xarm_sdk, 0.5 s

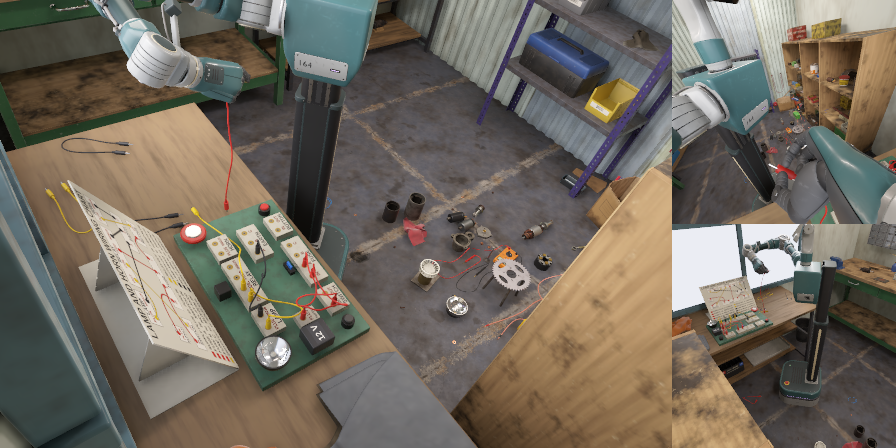R 324 -145 1177, -70 -16 -69, -22 98 0, 0, tips 19 35 106, 19 56 108, 7 45 63, -10 43 56, -22 42 51. Base. Camera 1211 182 1791, -67 -3 -74, -19 97 14
arm.set_servo_cartesian([324.4, -145.3, 1176.7, -179.6, -46.2, -167.7])
arm.set_gripper_position(4)
arm.move_thumb(18.6, 34.7, 106.1)
arm.move_index(18.8, 55.8, 108.3)
arm.move_middle(6.6, 44.6, 62.6)
arm.move_ring(-9.8, 42.9, 56.2)
arm.move_little(-21.5, 41.7, 51.3)
base.move(0.0, 0.0, 0.0)

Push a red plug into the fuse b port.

arm.set_servo_cartesian([327.4, -136.3, 1177.9, -180.1, -45.7, -168.0])
arm.set_gripper_position(0)
arm.move_thumb(18.9, 39.3, 104.1)
arm.move_index(19.6, 51.8, 106.1)
arm.move_middle(6.6, 44.6, 63.6)
arm.move_ring(-10.8, 42.6, 55.5)
arm.move_little(-21.2, 40.8, 51.6)
base.move(0.1, 0.0, 0.0)
